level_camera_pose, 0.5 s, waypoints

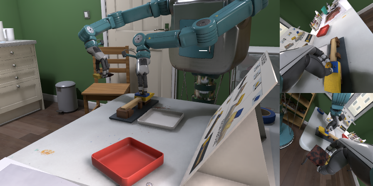R -197 246 1112, 0 100 0, 60 0 -80, 51, tips 15 13 124, 21 78 125, 4 78 125. L 3 284 942, 0 100 0, -9 0 100, 19, tips 15 -30 124, 21 -65 125, 4 -63 124. Base. Camera 1098, -1 30 95, 100 2 0
R451562528500600500560500420051t500500500i500500500m500500500 L501571485500600500491500600019t500500500i500500500m500500500 B500500500

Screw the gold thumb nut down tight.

R451562528500600500561500420036t501520497i500489498m500492498 L501571486500600500520500598003t502482494i499513496m501505498
